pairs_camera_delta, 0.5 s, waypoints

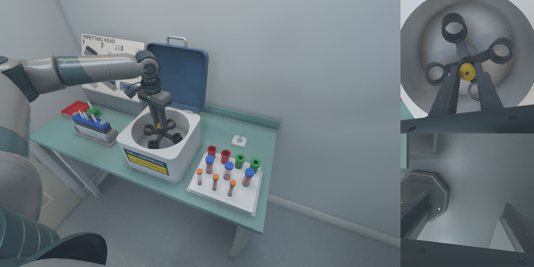R 536 73 222, 0 70 71, 94 25 -25, 128. L -169 -38 741, 0 70 71, -83 -40 39, 26. Base. Head 21 45. Camera 690, 0 -70 -71

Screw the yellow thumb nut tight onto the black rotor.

R: position x=+0 y=+0 z=+0 | L: position x=+0 y=+0 z=+0 rotation rx=-0.1 ry=+0.2 rz=+0.2 grip=+11 | base forward=+0 left=+0 turn_left=+0.0
